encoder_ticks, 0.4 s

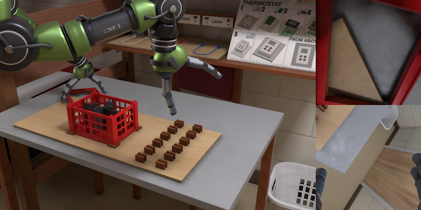R joints 11 10 95 0 -108 0, 592 -319 279, 59 -11 -80, 79 -15 60, 126, tips 0 -75 146, 12 74 147, -12 74 147. L joints 26 19 38 33 -29 133, 517 398 22, -9 -5 -100, 100 4 -9, 126, tips 0 96 132, 12 -93 134, -12 -93 134. Torso joints 829. Base. Camera 94 -1011 626, 45 79 -41, 87 -50 -1
2173,2159,3134,2050,816,2047,126,0,-75,146,12,74,147,-12,74,147,2341,2266,2479,2420,1720,3557,126,0,96,132,12,-93,134,-12,-93,134,829,0,0,2048

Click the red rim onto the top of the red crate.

2173,2159,3134,2050,816,2047,126,0,-75,146,12,74,147,-12,74,147,2341,2272,2464,2430,1729,3546,126,0,86,139,12,-82,142,-12,-82,142,829,0,0,2048
